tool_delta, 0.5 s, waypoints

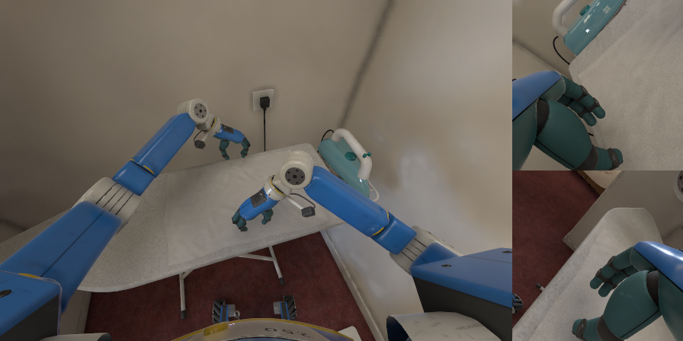R -5 548 247, 0 100 0, -96 0 -27, 44, tips 15 17 124, 21 76 125, 4 76 125. L -78 546 516, 0 100 0, -96 0 -27, 44, tips 15 -18 124, 21 -76 125, 4 -76 125. Base. Head -3 51. Camera 1492, 0 78 63, 100 0 0

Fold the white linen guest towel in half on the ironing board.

R503498551500500501501t500499500i500500500m500500500 L500498553500500501501t500500500i500500500m500500500 B500500500
